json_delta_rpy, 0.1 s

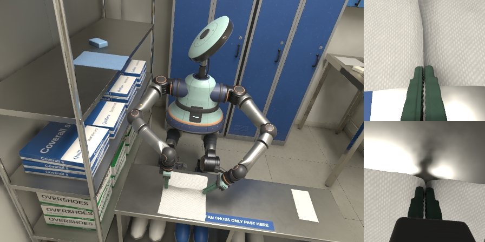R 504 -111 493, 0 0 -100, -100 -1 0, 2. L 509 96 496, 1 -64 -77, -100 0 0, 2. Camera 1379 -42 1541, -82 -2 -58, -10 99 9

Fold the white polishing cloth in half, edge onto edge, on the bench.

{"right": {"position": {"x": 1.4, "y": 2.4, "z": 17.6}, "rotation": {"roll": -0.2, "pitch": -1.0, "yaw": 0.0}, "grip": 0.07}, "left": {"position": {"x": 1.6, "y": 1.4, "z": 17.1}, "rotation": {"roll": 0.2, "pitch": -1.2, "yaw": 0.1}, "grip": 0.07}}
